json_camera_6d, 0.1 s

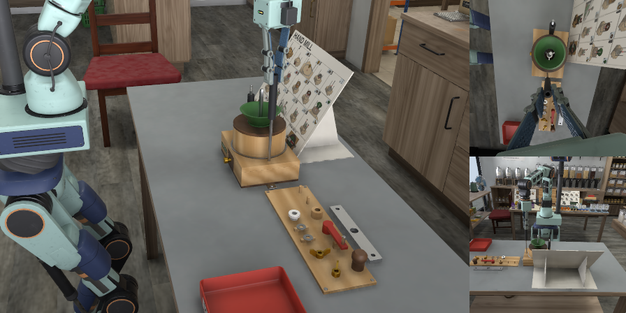R 94 -198 1212, -1 87 49, 81 -27 51, 19. Base. Camera 1521, 2 -87 -49
{"arm": {"position": [0.094, -0.198, 1.212], "rotation": [-0.581, -0.402, 0.707, 0.814, -0.273, 0.513], "gripper": 0.019}, "base": [0.000, 0.000, 0.000]}

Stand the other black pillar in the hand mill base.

{"arm": {"position": [0.094, -0.192, 1.216], "rotation": [-0.581, -0.404, 0.707, 0.814, -0.275, 0.512], "gripper": 0.000}, "base": [0.000, 0.000, 0.000]}
